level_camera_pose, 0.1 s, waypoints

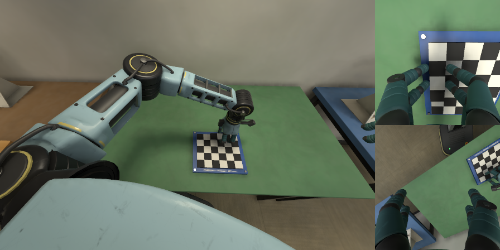R 452 233 100, -1 100 0, -83 -1 55, 112, tips 19 -66 131, 19 66 131, -19 66 131, -19 -66 131. L 173 520 283, 0 100 0, -4 0 -100, 31, tips 19 23 130, 19 -24 131, -19 -24 131, -19 24 131. Base. Head 21 56. Camera 556, 0 83 55, 100 0 0
R613558275499600500417499555112t500500500i500500500m500500500r500500500 L543630321500600500496500400031t500500500i500500500m500500500r500500500 B500500500 E500500

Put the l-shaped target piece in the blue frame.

L543630321499600501497501400044t500508500i500494500m500493500r500508500 E497499
